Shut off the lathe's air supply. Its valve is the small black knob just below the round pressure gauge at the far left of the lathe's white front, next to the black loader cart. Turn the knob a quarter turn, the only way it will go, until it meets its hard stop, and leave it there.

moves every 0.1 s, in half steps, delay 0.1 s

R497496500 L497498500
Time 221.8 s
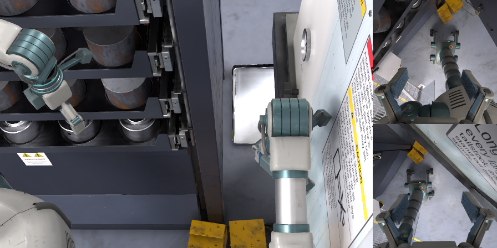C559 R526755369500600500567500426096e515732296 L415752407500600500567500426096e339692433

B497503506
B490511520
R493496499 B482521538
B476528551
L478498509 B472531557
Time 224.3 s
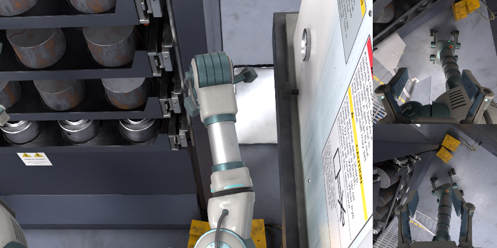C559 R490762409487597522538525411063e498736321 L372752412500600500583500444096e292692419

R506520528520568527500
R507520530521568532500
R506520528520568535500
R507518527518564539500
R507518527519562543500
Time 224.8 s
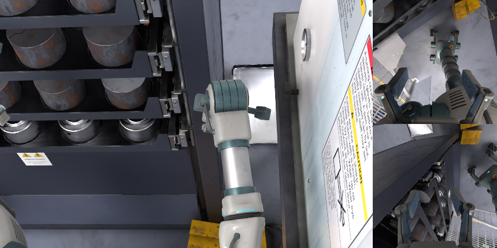C559 R492769417481585548469541414063e501744314 L372752412500600500583500444096e292692419

R506520525519560546500
R506520525518558549500
R506518525519554550500
R506518525519550553500
R509522526520548557500
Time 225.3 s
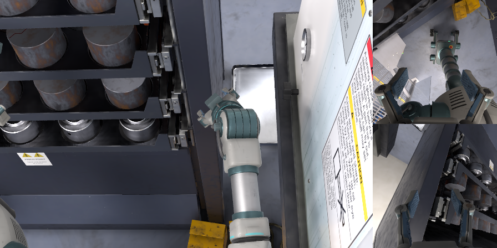C559 R495775424477565572416524452063e502753306 L372752412500600500583500444096e292692419

R512522526521546559500
R512522526522542561500
R513522528525540561500
R517524530526540560500e500530500
R521524532528538559500
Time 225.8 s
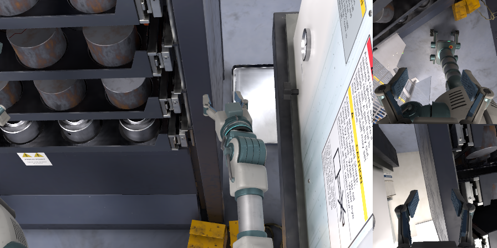C559 R499782432481535592404475490063e502762302 L372752412500600500583500444096e292692419

R525524534532538558500
R528528534534540557500
R532530534536542553500
R534532532538544549500
R533534528540546548500
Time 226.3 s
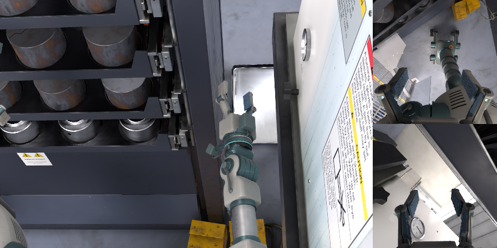C559 R508790442508501600429430506063e501778308 L372752412500600500583500444096e292692419

R530534525543546548500
R529532519544546547500
R527530513546544546500
R524528505547540545500
R523530501550538545500e448572568
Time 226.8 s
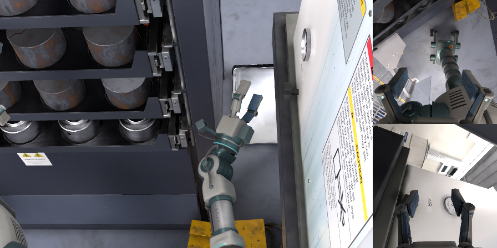C559 R517800446551476582468406492063e491800322 L372752412500600500583500444096e292692419

R523530498555534544500e445562570
R522530496558528542500e442554570
R519528496557522538500
R519526496554516533500
R516520498545510524500
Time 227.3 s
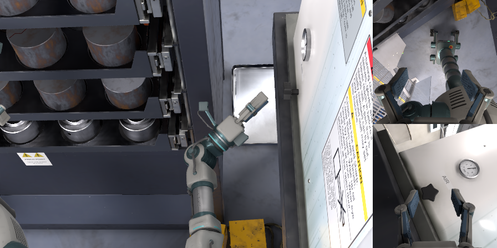C559 R524808446578466552497414448063e477813338 L372752412500600500583500444096e292692419

R512514499533504515500
R507506500519502509500
hold
hold
hold
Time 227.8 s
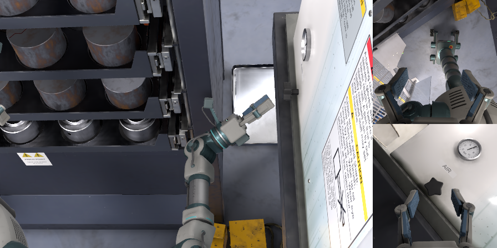C559 R526811446582464545502424435063e474814343 L371752412500600500583500444096e292692419

hold
hold
R498494497
R498492497
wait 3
R514490509
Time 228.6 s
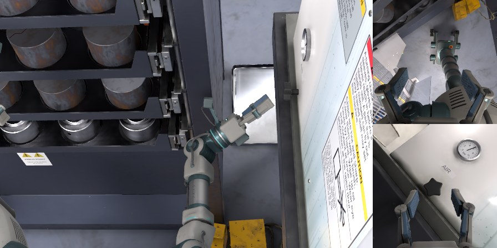C559 R526810446582465545502423436063e474814343 L371752412500600500583500444096e292692419

R530484520
R535480524
R534482522
R526484518
R520486510
